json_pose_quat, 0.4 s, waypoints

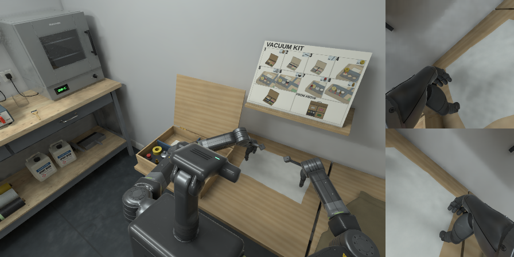R 687 -216 43, 1 0 -100, 100 -1 1, 58, tips 15 10 124, 21 83 125, 4 84 125, -13 84 121, -28 86 109. L 689 65 63, 1 0 -100, -100 7 -1, 58, tips 15 -10 124, 21 -83 125, 4 -83 125, -12 -84 121, -28 -86 109. Base. Camera -154 -212 903, 63 50 -60, 59 -81 -6
{"right": {"position": [0.687, -0.216, 0.043], "rotation": [0.003, 0.712, 0.702, 0.004], "gripper": 0.058, "thumb": [0.015, 0.010, 0.124], "index": [0.021, 0.083, 0.125], "middle": [0.004, 0.084, 0.125], "ring": [-0.013, 0.084, 0.121], "little": [-0.028, 0.086, 0.109]}, "left": {"position": [0.689, 0.065, 0.063], "rotation": [0.003, -0.683, 0.731, -0.002], "gripper": 0.058, "thumb": [0.015, -0.010, 0.124], "index": [0.021, -0.083, 0.125], "middle": [0.004, -0.083, 0.125], "ring": [-0.012, -0.084, 0.121], "little": [-0.028, -0.086, 0.109]}, "base": [0.000, 0.000, 0.000]}

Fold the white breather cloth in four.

{"right": {"position": [0.693, -0.213, 0.037], "rotation": [0.004, 0.724, 0.690, 0.002], "index": [0.021, 0.083, 0.126], "middle": [0.004, 0.083, 0.125]}, "left": {"position": [0.707, 0.064, 0.040], "rotation": [0.002, -0.691, 0.723, -0.005]}}
